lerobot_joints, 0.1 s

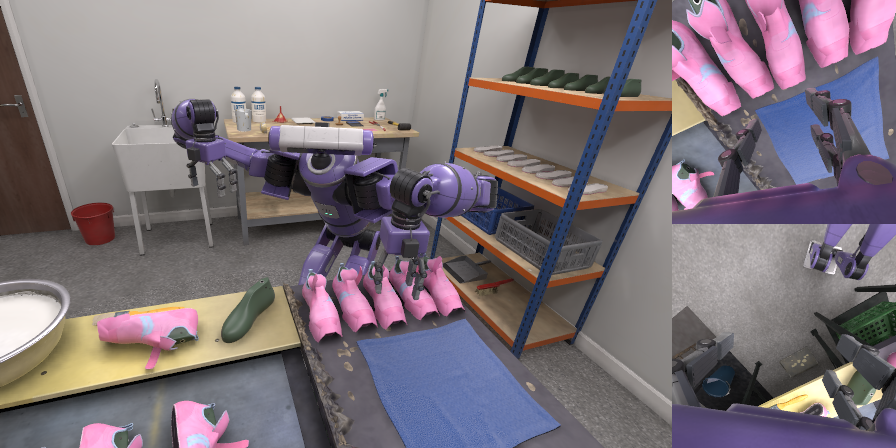R joints 129 103 -52 125 -55 111 -119, 412 -263 214, 0 0 -100, 0 100 0, 128. L joints 119 108 -64 102 108 -104 59, 522 414 156, 0 0 -100, -54 84 0, 71. Torso joints 269. Camera 1222 578 663, -81 -38 -45, -45 89 5
{"right_j1.pos": 128.6, "right_j2.pos": 103.4, "right_j3.pos": -51.8, "right_j4.pos": 125.0, "right_j5.pos": -54.6, "right_j6.pos": 110.7, "right_j7.pos": -119.0, "right_grip.pos": 100, "left_j1.pos": 119.1, "left_j2.pos": 107.9, "left_j3.pos": -63.8, "left_j4.pos": 101.9, "left_j5.pos": 108.0, "left_j6.pos": -104.0, "left_j7.pos": 58.8, "left_grip.pos": 56, "t1.pos": 268.8}

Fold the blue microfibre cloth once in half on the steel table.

{"right_j1.pos": 128.6, "right_j2.pos": 103.3, "right_j3.pos": -51.7, "right_j4.pos": 125.0, "right_j5.pos": -54.6, "right_j6.pos": 110.7, "right_j7.pos": -119.0, "right_grip.pos": 100, "left_j1.pos": 116.1, "left_j2.pos": 114.8, "left_j3.pos": -64.6, "left_j4.pos": 101.9, "left_j5.pos": 108.5, "left_j6.pos": -102.1, "left_j7.pos": 55.4, "left_grip.pos": 48, "t1.pos": 268.8}
